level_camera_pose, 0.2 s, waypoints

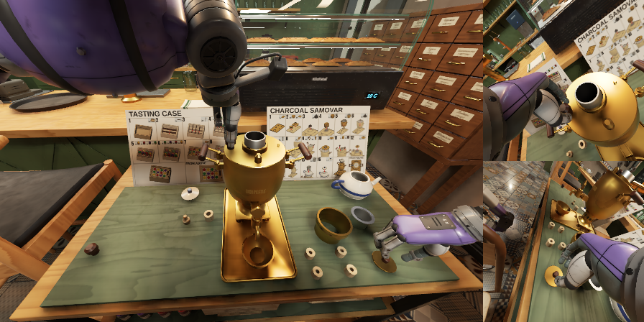R 370 409 173, 0 100 0, -94 0 33, 28, tips 15 26 124, 23 68 125, 6 68 126, -10 40 66. L -26 190 339, -1 100 -1, 6 -1 -100, 20, tips 16 -30 124, 24 -64 125, 6 -64 126, -10 -41 59. Base. Head -8 37. Camera 479, 0 60 80, 100 0 0
R592602293500600500406500533028t500500500i500500500m500500500r500500500 L494548335499600499506499400020t500500500i500500500m500500500r500500500 B500500500 E500500

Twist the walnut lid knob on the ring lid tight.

Ri500500501 L493548335500600499457499410005t499493498i499502500m500504498r500499499
